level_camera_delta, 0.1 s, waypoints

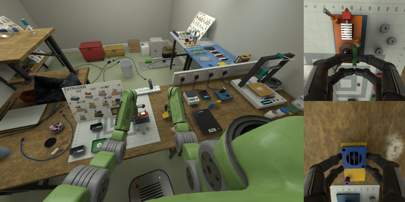R 147 746 470, 0 100 0, 22 0 -97, 54, tips 18 -35 146, 18 35 146, -18 35 146, -18 -35 146. L -137 722 420, -1 100 0, 22 0 -98, 5, tips 18 11 131, 18 -10 130, -18 -6 131, -18 7 130. Base. Camera 789, 0 78 63, 100 0 0

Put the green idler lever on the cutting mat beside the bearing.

R500500500499501500485t500507499i500490498m500490498r500510498 L501492499500502500495t500496498i500507497m500504497r500496498 B500500500
